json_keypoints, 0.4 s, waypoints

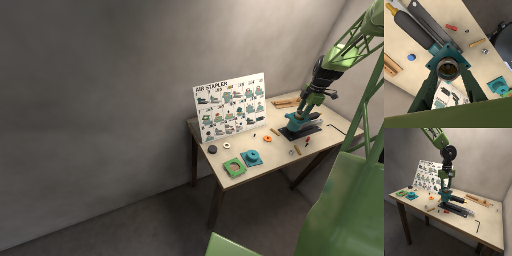R 829 -24 150, 0 0 -100, -97 -25 0, 48. Base. Head 23 45. Camera 15 227 692, 65 28 -71, 40 -92 0
{"arm": {"points": [829.1, -24.5, 269.8, 862.3, -15.7, 150.0, 796.5, -32.9, 149.7]}, "base": [0.0, 0.0, 0.000], "head": [0.407, 0.784]}

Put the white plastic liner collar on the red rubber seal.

{"arm": {"points": [829.1, -24.7, 265.4, 857.5, -17.0, 145.5, 801.2, -31.8, 145.4]}}
